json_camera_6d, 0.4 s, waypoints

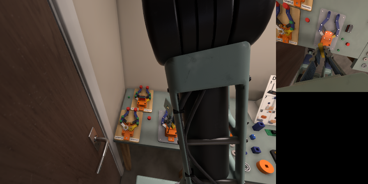R 166 154 663, 0 69 72, 93 -27 25, 14. Base. Camera 1536, 0 -69 -73
{"arm": {"position": [0.166, 0.154, 0.663], "rotation": [-0.368, -0.670, 0.645, 0.930, -0.269, 0.251], "gripper": 0.014}, "base": [0.000, 0.000, 0.000]}

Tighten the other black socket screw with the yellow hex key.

{"arm": {"position": [0.166, 0.157, 0.666], "rotation": [-0.080, -0.715, 0.695, 0.997, -0.062, 0.050], "gripper": 0.000}, "base": [0.000, 0.000, 0.000]}
